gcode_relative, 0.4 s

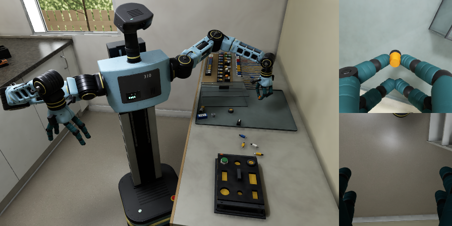R 328 -333 319, 0 0 -100, 57 82 0, 112, tips 19 -66 131, 19 66 131, -19 66 131, -19 -66 131. L 156 703 122, 0 6 -100, -99 12 1, 10, tips 19 12 130, 19 -14 131, -19 -7 128, -19 5 128. Base. Camera 1100 -206 881, -77 27 -58, 36 93 -5

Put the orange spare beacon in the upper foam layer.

T1 G91 G1 X0.3 Y0.0 Z-0.1
T2 G91 G1 X74.3 Y-53.3 Z-0.8 A0.0 B-0.9 C-11.9 S0.0
